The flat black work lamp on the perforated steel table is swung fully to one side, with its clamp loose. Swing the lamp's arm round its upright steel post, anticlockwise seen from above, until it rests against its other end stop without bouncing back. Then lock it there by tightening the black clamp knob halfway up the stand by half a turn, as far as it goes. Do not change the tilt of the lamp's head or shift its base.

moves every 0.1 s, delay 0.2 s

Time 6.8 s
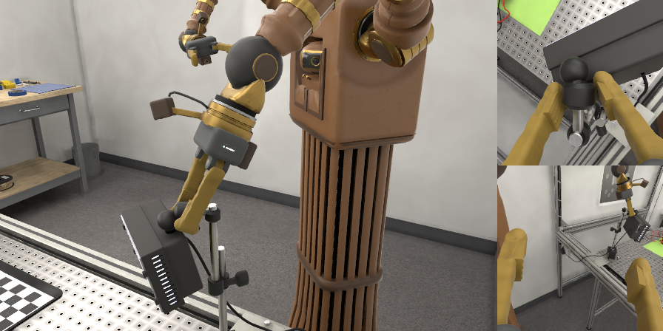C521 R480531519542509410410519460100e495468609 L480568361460587473462511592029e557471410

L510494493499475500500e444508537
L510494494499476500500e445513537
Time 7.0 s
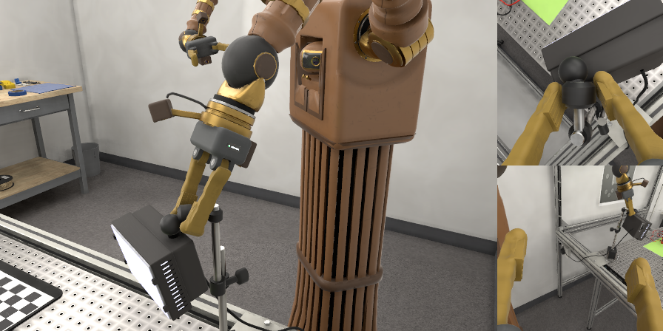C521 R480531519542509410410519460100e495468609 L481568359464587467449511585029e550468416

L510494495499477500500e447518536
L510494496499478501500e450522535
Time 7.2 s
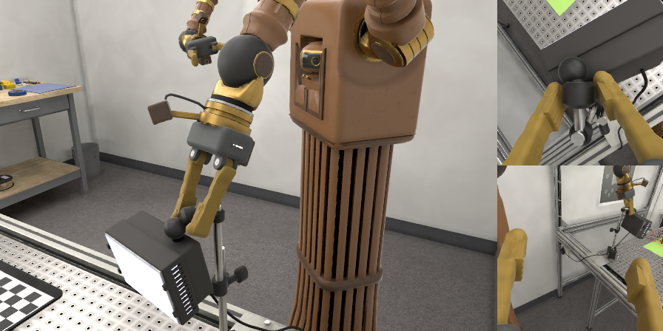C521 R480531519542509410410519460100e495468609 L483568357470587462438512577029e543468422

L509494497499480501500e455525532
L509494498499483501500e458528529
